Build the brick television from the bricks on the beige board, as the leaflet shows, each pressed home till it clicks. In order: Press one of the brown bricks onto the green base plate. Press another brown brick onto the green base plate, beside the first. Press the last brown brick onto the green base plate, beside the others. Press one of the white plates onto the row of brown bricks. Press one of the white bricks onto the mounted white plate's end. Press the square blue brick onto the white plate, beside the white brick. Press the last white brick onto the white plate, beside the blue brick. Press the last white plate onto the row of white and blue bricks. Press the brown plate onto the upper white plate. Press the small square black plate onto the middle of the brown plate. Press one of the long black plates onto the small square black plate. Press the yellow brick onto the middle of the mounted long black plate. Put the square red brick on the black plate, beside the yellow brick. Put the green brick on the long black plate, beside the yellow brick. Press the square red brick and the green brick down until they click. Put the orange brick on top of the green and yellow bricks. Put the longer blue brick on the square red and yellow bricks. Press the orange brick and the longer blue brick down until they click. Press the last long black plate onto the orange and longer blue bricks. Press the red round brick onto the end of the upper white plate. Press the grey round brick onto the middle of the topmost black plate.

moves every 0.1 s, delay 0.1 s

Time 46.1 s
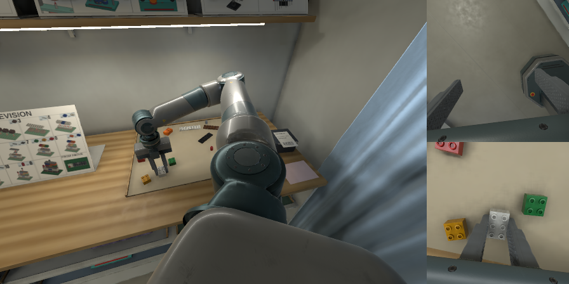C541 R441642359500600500593500536031e517558394 L357541145500600500530500595128e415513096 E428541

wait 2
R499491502
R496481508
R486469524500501501500
R477466540
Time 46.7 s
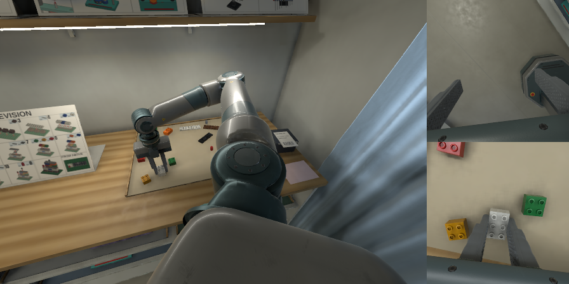C541 R440638360500600500593500535031e517557394 L357541145500600500530500595128e415513096 E428541

R469469553500502500500
R465475559501503500500e478492501
R463482562501503500500e473494501
R462486564501503500500e469495498
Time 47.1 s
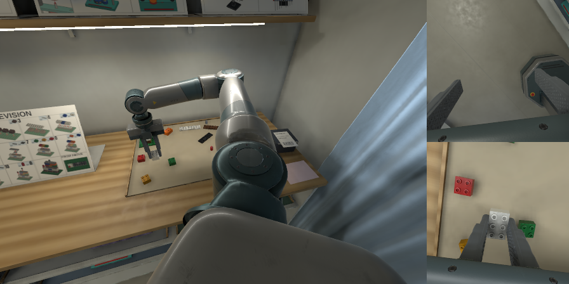C541 R431629375500600499594500534031e514555394 L357541145500600500530500595128e415513096 E428541

R462491564501503501500e465498498
R463495563502503501500e461499497
R468501556e462499495
R473506546502502501500
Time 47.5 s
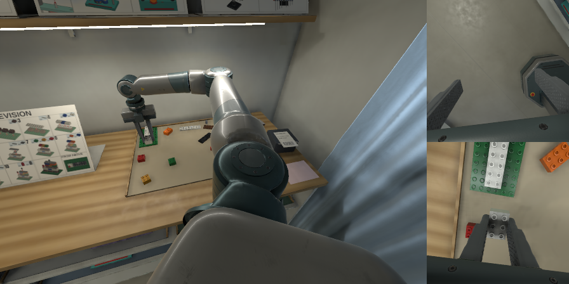C541 R416625400500600498595500530031e500554393 L357541145500600500530500595128e415513095 E428541

R481510533
R488511521
R495510511
R498507504501500500500
